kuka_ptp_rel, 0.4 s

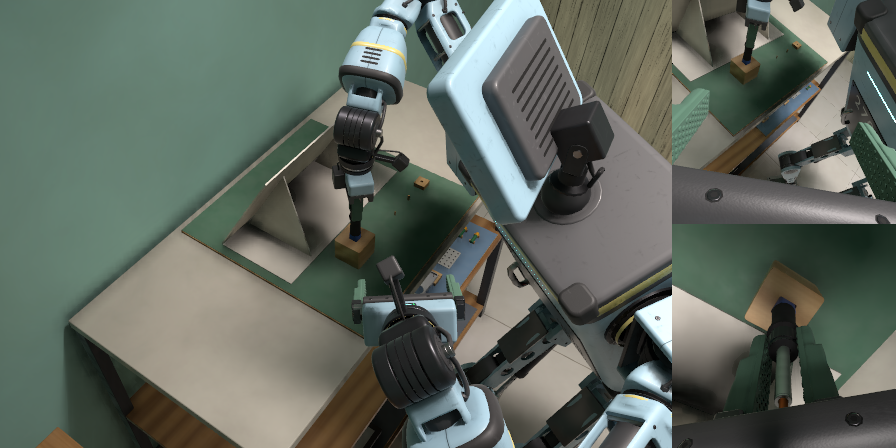R joints 19 130 10 140 -64 59 61, 332 -314 147, 0 1 -100, 20 98 1, 21. L joints 108 29 -38 99 -51 88 -25, 411 58 383, -36 -80 -48, -93 36 10, 110. Torso joints 380. Base. Camera 691 540 1103, -24 -64 -73, -94 35 0

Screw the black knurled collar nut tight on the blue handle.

R: PTP_REL {A1 -1.49, A2 -4.43, A3 3.47, A4 0.16, A5 -2.51, A6 4.49, A7 -23.22}
R: GRIP(31.1)
L: PTP_REL {A1 -0.03, A2 0.06, A3 0.04, A4 0.05, A5 0.03, A6 0.00, A7 0.00}
